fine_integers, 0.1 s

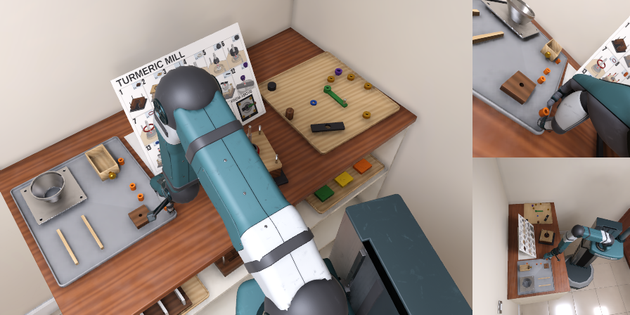R 224 -486 28, 0 0 -100, 29 -96 0, 17, tips 15 24 124, 16 69 125, 6 43 74. Base. Camera 205 178 1029, -16 -60 -78, -96 28 -1
22380,-48553,2757,-31034,-4630,13,1676,1541,2434,12440,1568,6878,12542,640,4342,7442,0,0,0

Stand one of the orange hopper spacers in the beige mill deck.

22382,-48561,2346,-31030,-4638,0,1668,1553,2442,12443,1561,6898,12546,635,4345,7477,0,0,1
